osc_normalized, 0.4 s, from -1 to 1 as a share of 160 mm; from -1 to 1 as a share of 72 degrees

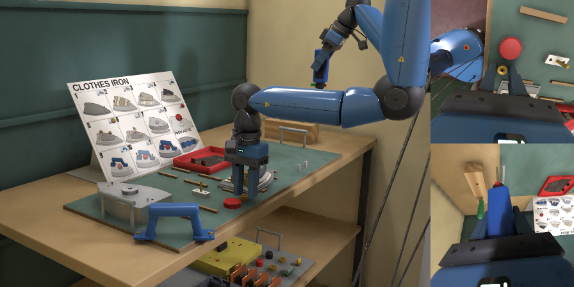R 463 -280 289, 50 8 -86, -17 99 0, 46. L 387 273 34, 0 0 -100, 100 0 0, 30. Base. Camera -165 1154 427, 57 -78 -26, -81 -59 1

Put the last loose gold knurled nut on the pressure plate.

[0.000, 0.000, 0.000, 0.000, 0.000, 0.000, 0.23, 0.001, 0.000, -0.016, 0.000, 0.000, 0.000, 1.00, 0.000, 0.000, 0.000]
